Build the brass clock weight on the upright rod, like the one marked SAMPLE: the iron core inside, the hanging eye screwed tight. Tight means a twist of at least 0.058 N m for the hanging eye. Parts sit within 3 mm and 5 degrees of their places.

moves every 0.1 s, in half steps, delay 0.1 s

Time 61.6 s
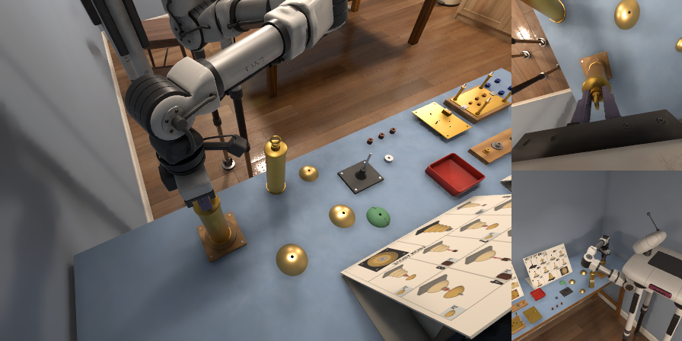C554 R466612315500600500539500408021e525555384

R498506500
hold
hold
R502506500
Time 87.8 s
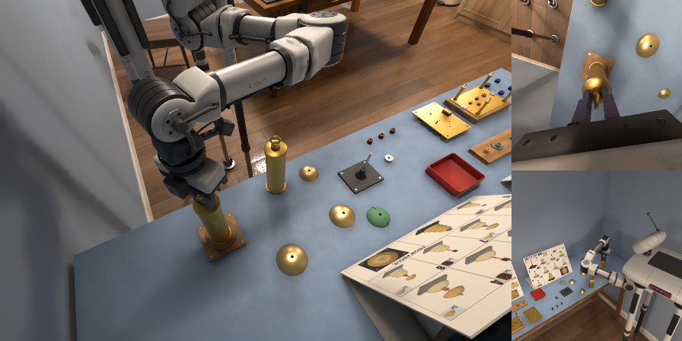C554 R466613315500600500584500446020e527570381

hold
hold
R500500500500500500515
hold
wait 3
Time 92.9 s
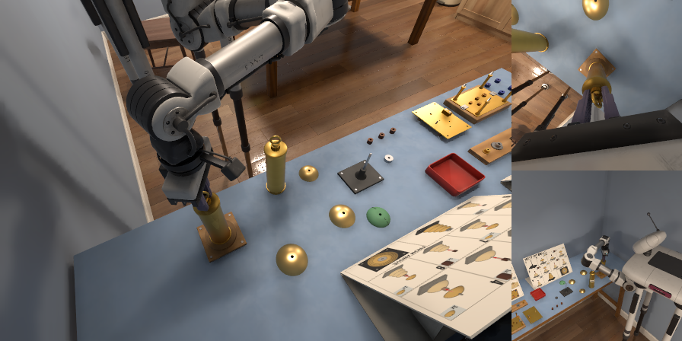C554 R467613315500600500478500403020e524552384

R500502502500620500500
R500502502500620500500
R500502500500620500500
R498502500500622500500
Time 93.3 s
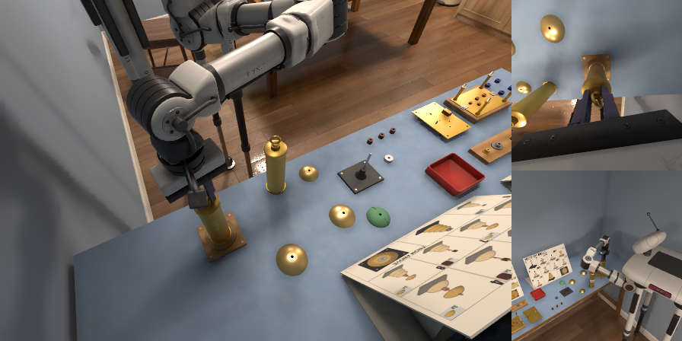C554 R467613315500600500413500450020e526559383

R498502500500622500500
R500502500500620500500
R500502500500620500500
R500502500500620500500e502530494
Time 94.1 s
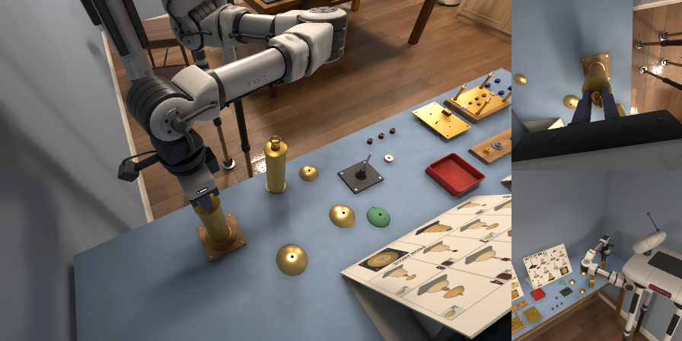C554 R466613315500600500458500591020e527568381

R500502500500588500500e500500500
R500502500500566500500e500480504
R502502500500556500500
R502502500500556500500
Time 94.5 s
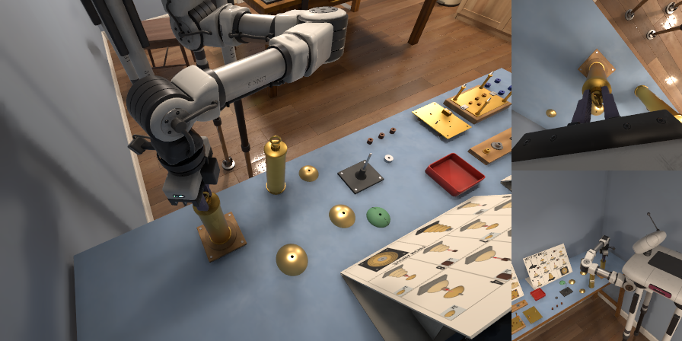C554 R466613315500600500514500599020e527568381

R500502500500556500500
R500502500500550500500
R500500500500496500500
hold
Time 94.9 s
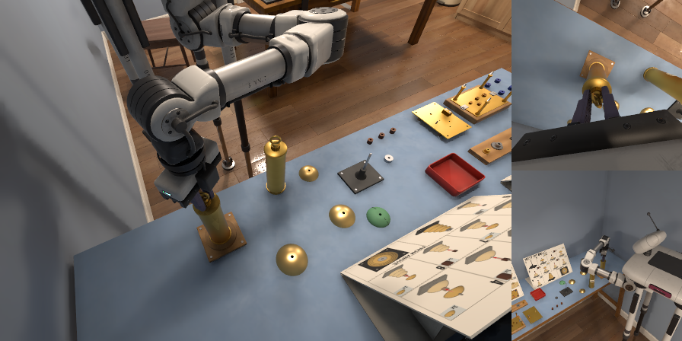C554 R466613315500600500547500588020e527568381

hold
hold
hold
R500500500500514500500
R500500500500528500500
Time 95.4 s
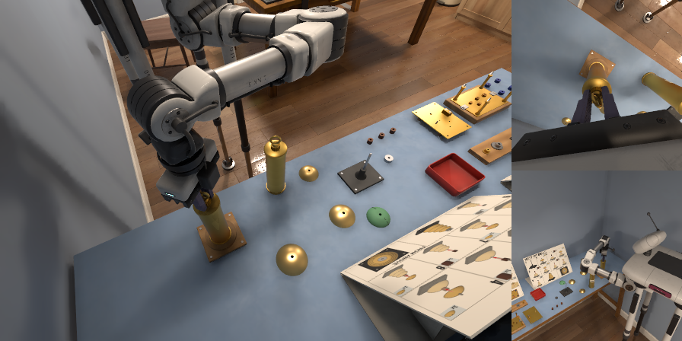C554 R466613315500600500536500593020e527568381

R500500500500524500500
R500500500500512500500
hold
hold
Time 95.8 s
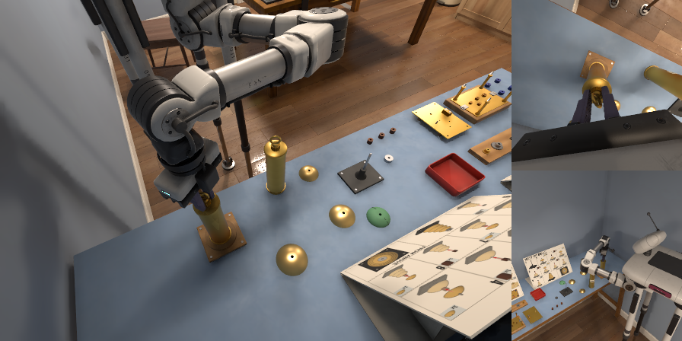C554 R466613315500600500548500588020e527568381

R500500500500500500522
hold
hold
hold
hold
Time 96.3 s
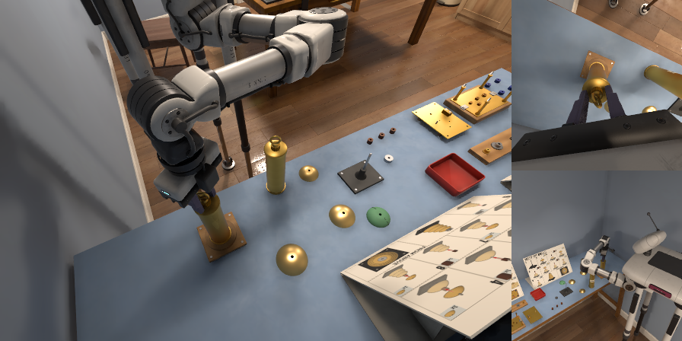C554 R466613315500600500548500588038e527568381

hold
hold
R500492500
R500480500500500500509
R498460500e496470502
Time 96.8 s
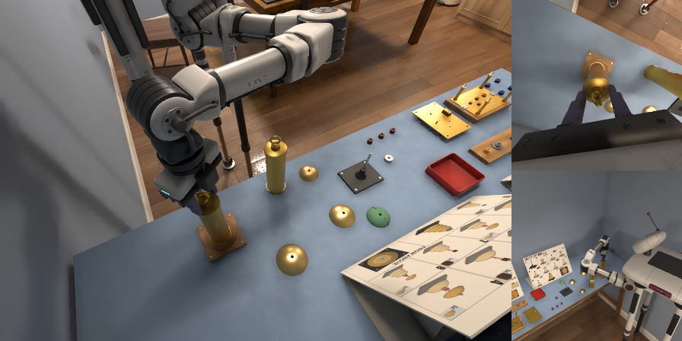C554 R466612315500600500548500588042e527568381

R498442500500500500519e491440507
R498422500e487432507
R498412498500500500507
R498416498
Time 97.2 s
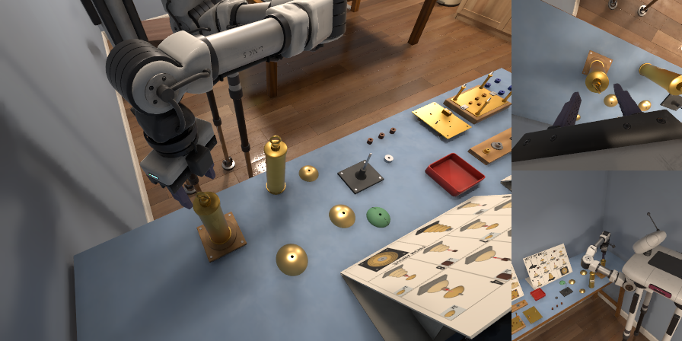C554 R466600315500600500548500588067e525559382

R500430498
R502452500
R502470502
R502486502
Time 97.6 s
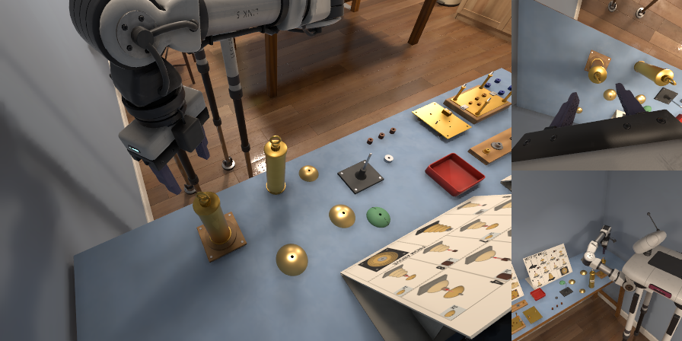C554 R466587314500600500548500588068e523552382

R500494500500500500505
hold
R500500500
hold
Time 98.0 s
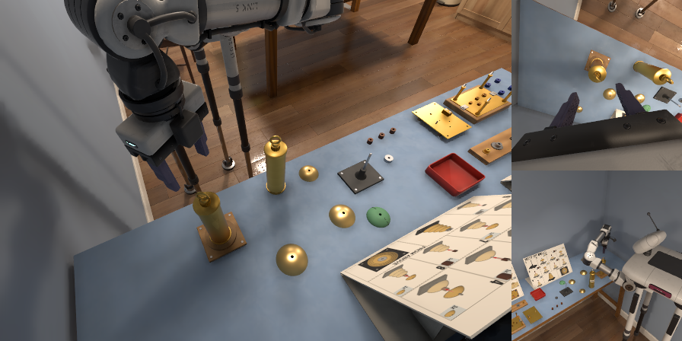C554 R466586315500600500548500588073e522551382

R502500500500500500497
hold
hold
hold
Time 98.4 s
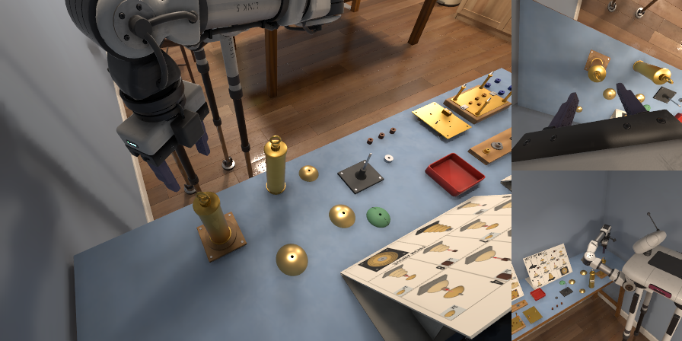C554 R466586315500600500548500588070e522551382

hold
hold
hold
hold
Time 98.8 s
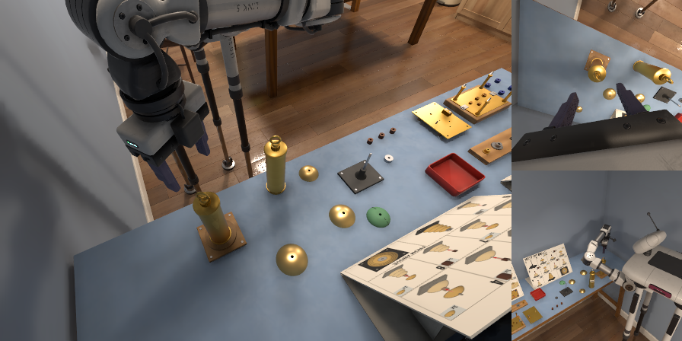C554 R466586315500600500548500588070e522551382

hold
hold
hold
hold
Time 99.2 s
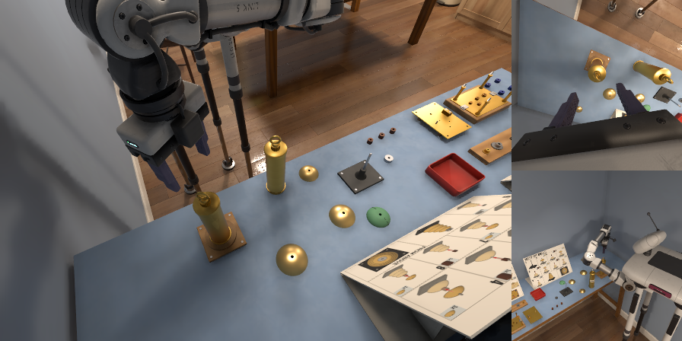C554 R466586315500600500548500588070e522551382

done
